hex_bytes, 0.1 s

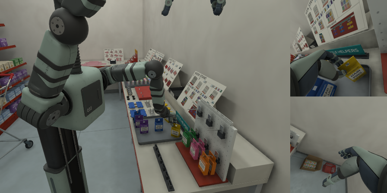R 89 -32 374, 0 100 0, 96 0 -28, 81, tips 13 -10 103, 18 89 104, 3 89 105, -11 90 102. L 190 605 989, 25 97 0, -50 13 -86, 17, tips 12 -24 104, 20 -54 105, 5 -54 105, -8 -34 56. Base. Camera 1523, 0 38 93, 100 0 0

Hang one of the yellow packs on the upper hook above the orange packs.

800800800800800800000800800800800800800800800800800800800800800800800800800D457FF7E08008008208007FF81F800800800800800800800
